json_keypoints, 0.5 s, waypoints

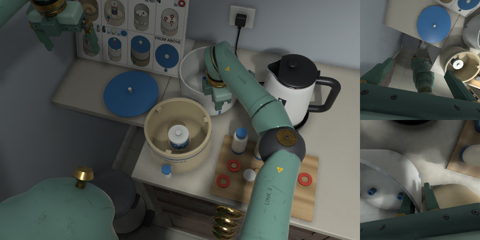R 610 -173 81, 0 0 -100, -94 -34 0, 19. L 560 190 352, 0 0 -100, 0 -100 0, 110. Camera 60 -184 919, 49 12 -86, 14 -99 -6
{"right": {"points": [609.7, -172.3, 201.3, 627.9, -166.0, 81.3, 591.1, -179.4, 81.4]}, "left": {"points": [560.3, 189.6, 472.5, 560.3, 124.5, 352.5, 560.2, 254.5, 352.5]}}

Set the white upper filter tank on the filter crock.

{"right": {"points": [610.1, -172.7, 201.9, 619.3, -169.6, 81.9, 600.5, -176.5, 82.0]}, "left": {"points": [560.1, 189.3, 472.6, 560.1, 124.3, 352.6, 560.0, 254.3, 352.6]}}
